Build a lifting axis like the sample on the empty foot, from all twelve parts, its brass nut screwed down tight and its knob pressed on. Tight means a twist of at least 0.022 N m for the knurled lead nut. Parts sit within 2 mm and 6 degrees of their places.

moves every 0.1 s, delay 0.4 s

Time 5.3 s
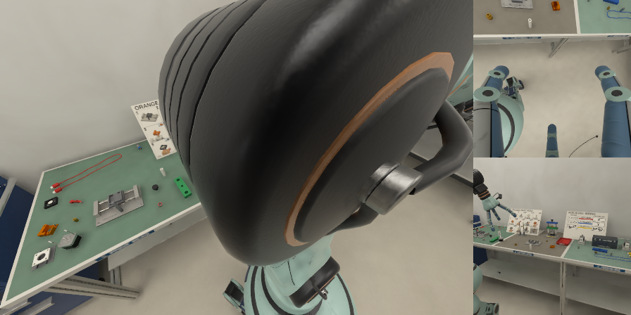C546 R583581335504590543600499493142t500418647i571541647m429541647e505511267 E449546

hold
R500501507499495495500
R499503517497487488500
R497504527496479482500
R494503536496473478500
R489500542498470476500
R484497545499469475500
R479495546501469476500
R473493547503469477500
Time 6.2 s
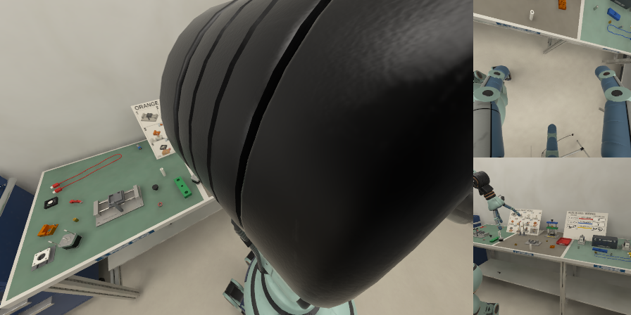C546 R582583346514590541594475523142t500418647i571541647m429541647e509510264 E449546

R467491546504470478500
R461489544505470480500
R457487541507471482500
R452486539508472482500
R450487534508474484500
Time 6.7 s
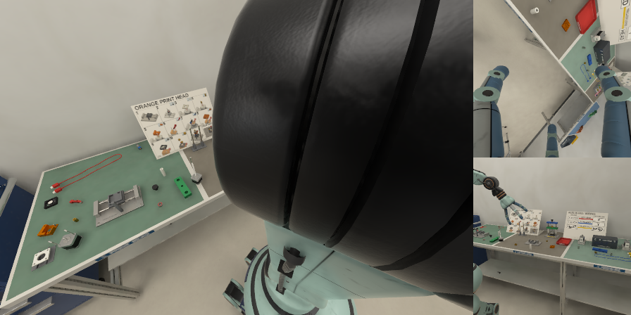C546 R570580371526580554548441565142t500418647i571541647m429541647e515509262 E449546

R452488528508476487500
R461491520507481490500
R472494512505487493500
R483496506503493497500
hold
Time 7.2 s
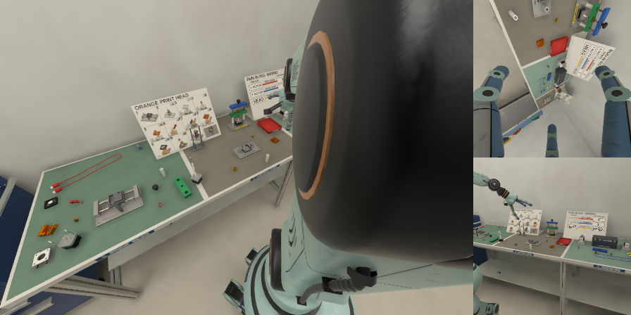C546 R548573390519567572498427568142t500418647i571541647m429541647e520508262 E449546

R498500501500499500500
hold
hold
hold
hold
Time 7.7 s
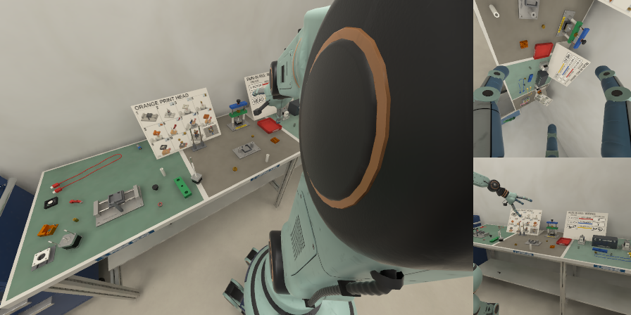C546 R537571395512561579480424562142t500418647i571541647m429541647e522508262 E449546

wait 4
E508501
E531504
E558507
E575508
E571508
E547505
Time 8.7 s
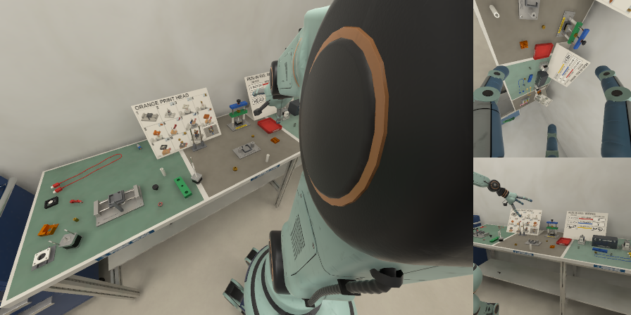C546 R540571394513561578481424562142t500418647i571541647m429541647e522508262 E450546

hold
hold
hold
hold
hold
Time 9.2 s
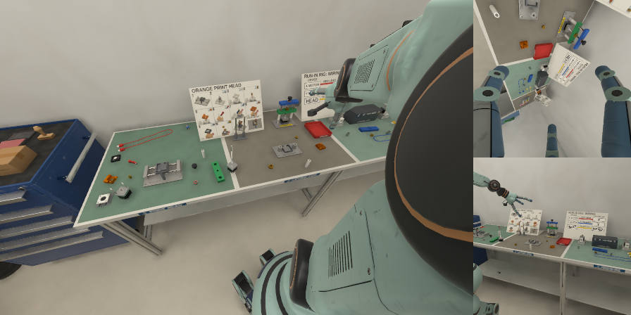C548 R591570373538561570502424565142t500418647i571541647m429541647e532507253 E468548

hold
B501499498
B507495489
B517488474
B528479458
B537472445
B542468436
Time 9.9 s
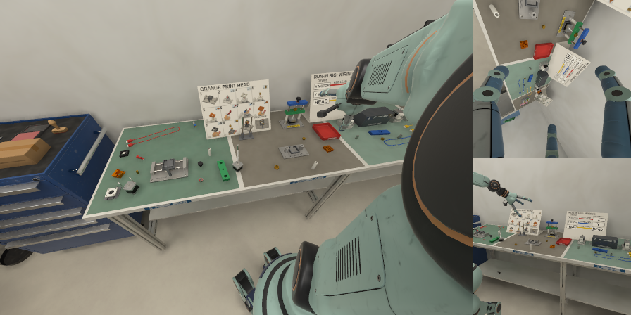C548 R593570372539561569503424565142t500418647i571541647m429541647e532507253 E469548

B543467434
B540468438
B534473447
B526480460
B516489475
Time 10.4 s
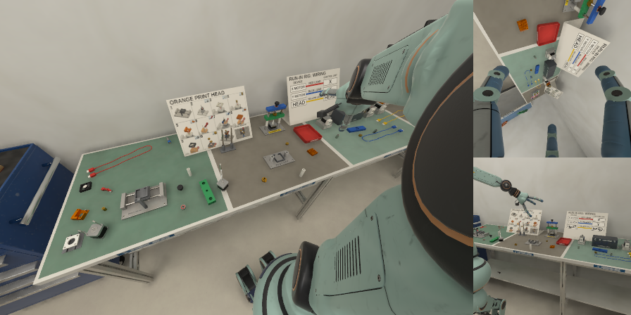C548 R593570372539561569503424565142t500418647i571541647m429541647e532507249 E469548

hold
hold
hold
hold
hold
